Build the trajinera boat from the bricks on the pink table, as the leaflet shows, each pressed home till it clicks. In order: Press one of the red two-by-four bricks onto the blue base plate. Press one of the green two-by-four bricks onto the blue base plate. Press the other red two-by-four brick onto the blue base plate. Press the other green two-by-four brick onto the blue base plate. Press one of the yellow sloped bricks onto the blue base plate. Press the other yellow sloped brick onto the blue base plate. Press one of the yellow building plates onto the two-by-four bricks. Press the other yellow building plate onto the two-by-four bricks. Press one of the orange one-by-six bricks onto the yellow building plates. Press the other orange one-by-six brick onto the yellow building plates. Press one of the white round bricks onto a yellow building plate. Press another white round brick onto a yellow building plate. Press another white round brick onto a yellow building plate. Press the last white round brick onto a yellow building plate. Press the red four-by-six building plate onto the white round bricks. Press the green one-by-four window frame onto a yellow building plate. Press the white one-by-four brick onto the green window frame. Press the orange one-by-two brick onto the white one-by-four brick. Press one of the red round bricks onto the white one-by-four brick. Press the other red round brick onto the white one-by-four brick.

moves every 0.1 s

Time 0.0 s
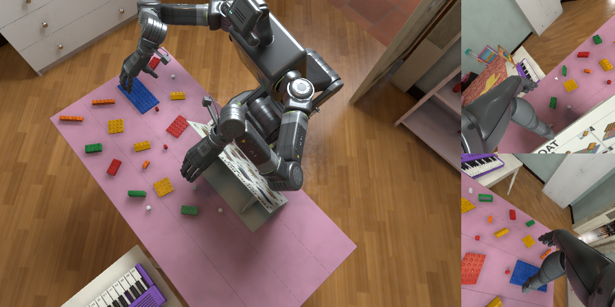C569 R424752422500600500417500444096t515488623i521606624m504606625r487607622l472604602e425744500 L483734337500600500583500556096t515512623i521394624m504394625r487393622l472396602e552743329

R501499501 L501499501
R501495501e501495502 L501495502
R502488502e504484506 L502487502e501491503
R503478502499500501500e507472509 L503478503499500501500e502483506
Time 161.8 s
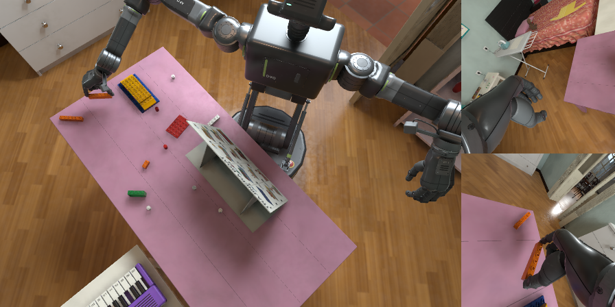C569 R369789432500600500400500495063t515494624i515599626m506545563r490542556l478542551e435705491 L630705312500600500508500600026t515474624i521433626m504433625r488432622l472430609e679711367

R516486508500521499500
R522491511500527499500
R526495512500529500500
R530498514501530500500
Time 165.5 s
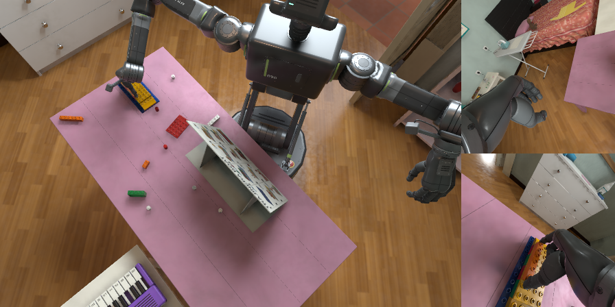C569 R397794445501600498434502575063t515494624i515599626m506545563r490543556l478542551e435706490 L630706311499600500508500600026t515474624i521433626m504433625r488432622l472430609e679710367

R500505500501500499500
R501501499502500500500
R500501499
R500501499500500500500
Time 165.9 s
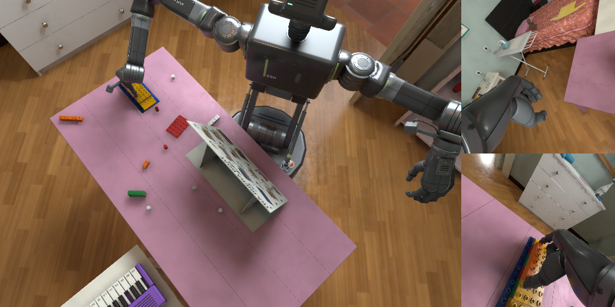C569 R397794445500600500434500575063t515494624i515599626m506545563r490543556l478542551e435706490 L630705311500600500508500600026t515474624i521433626m504433625r488432622l472430609e679710367

hold
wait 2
R500501500t500519502i500482503
R500500500t500499500i500499500
R500499500i500501500
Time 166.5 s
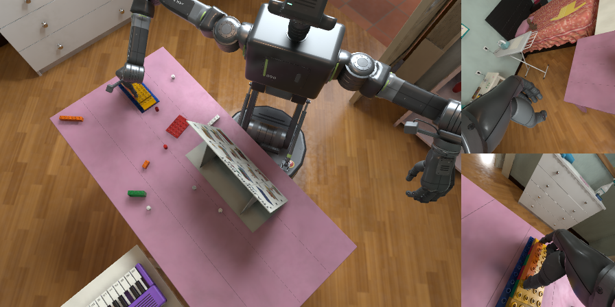C569 R397794445500600499434501575065t515493624i515600626m506545563r490543556l478542551e435706490 L630705312500600500508500600026t515474624i521433626m504433625r488432622l472430609e679710368

Rt500499500i500501500
Rt500499500i500501500
Rt500499500i500501500
Rt500498499
Ri500501500
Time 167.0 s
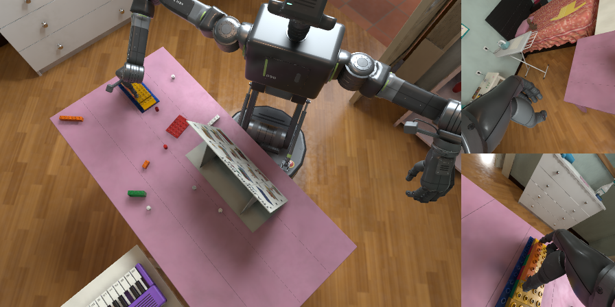C569 R397794445500600499434501575068t515490624i515602625m506545563r490543556l478542551e435706490 L630705312500600500508500600026t515474624i521433626m504433625r488432622l472430609e679710368

R500500499t500499500
hold
R500495499t500499500i500502499m500499505r500498503l500498503
R500487499i500502499m500498507r500497504l500499503
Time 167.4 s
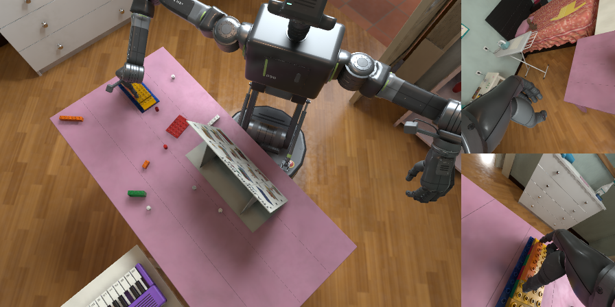C569 R397793445500600499434501575070t515489623i515603625m506545564r490542557l478542551e435706490 L630705312500600500508500600026t515474624i521433626m504433625r488432622l472430609e679710368

R490481495501496500500i500502499m500498507r500498506l501498506
R475480488501491500500i500502500m500500506l500499504
R460485481500486500500m500500504r500500502l500500503
R452493476500484500500m500500503r500500502l500500502
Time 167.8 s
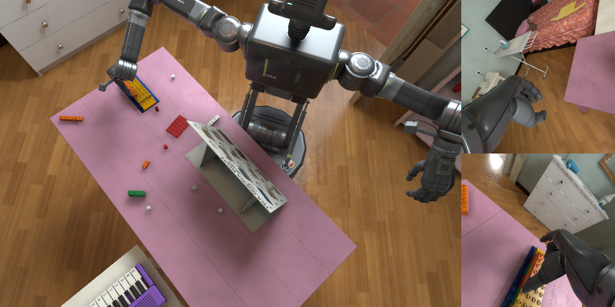C569 R388786441501600500427500568071t515488623i515606624m506544573r490540563l478540557e435706489 L630705312500600500508500600026t515474624i521433626m504433625r488432622l472430609e679710368

R450498474500482500500r500500502
R449499473500481501500r500500502
R449499472500481501500r500500502l501500501
R450499471500480501500
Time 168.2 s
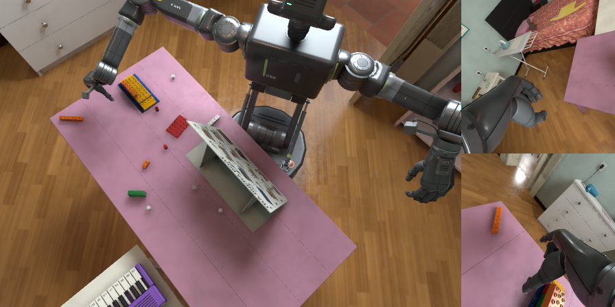C569 R368786430501600500412501548071t515488623i515605624m506543574r490540565l478540559e430709481 L630705312500600500508500600026t515474624i521433626m504433625r488432622l472430609e679710368

R451500470500480501500
R451500469500480501500l500499501
R453500469500480501500
R455500469499481502500
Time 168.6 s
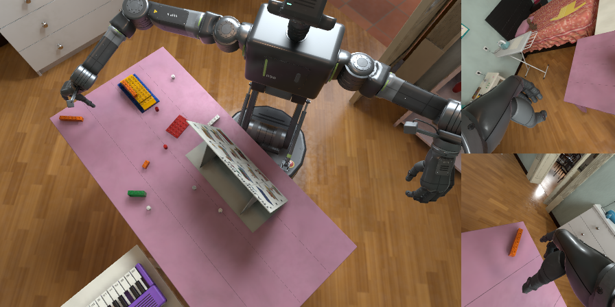C569 R349786419502600501402501522071t515488623i515605624m506543574r490540566l479539560e425715468 L629705311500600500508500600026t515474624i521433626m504433625r488432622l472430609e679710368

R462504473499483502500
R471508479500487502500
R482511487500492502500
R493512494
